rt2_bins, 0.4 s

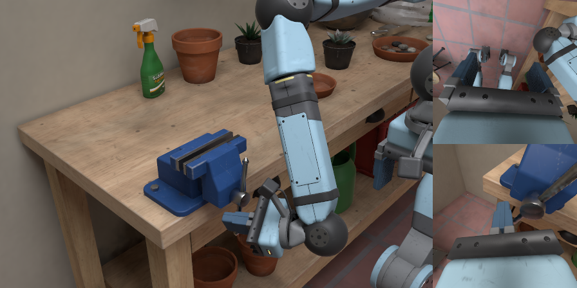R 649 -342 9, 36 -92 -16, -83 -39 39, 0. L 577 -52 183, 0 0 -100, 0 -100 0, 94. Camera 1132 136 575, -59 -63 -50, -71 70 -3

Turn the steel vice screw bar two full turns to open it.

0 87 129 128 128 128 128 255 128 128 128 128 128 128 0
